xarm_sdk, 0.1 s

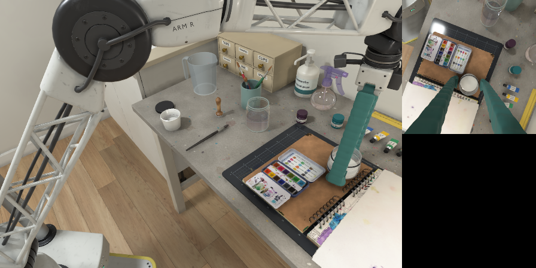R 954 351 38, -1 0 -100, 50 86 -1, 95. Camera 696 -217 643, -18 73 -66, 98 15 -10
arm.set_servo_cartesian([954.3, 351.4, 37.7, -179.7, -0.2, 149.7])
arm.set_gripper_position(425)

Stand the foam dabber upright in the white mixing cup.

arm.set_servo_cartesian([954.3, 351.6, 38.7, -179.6, -0.2, 149.7])
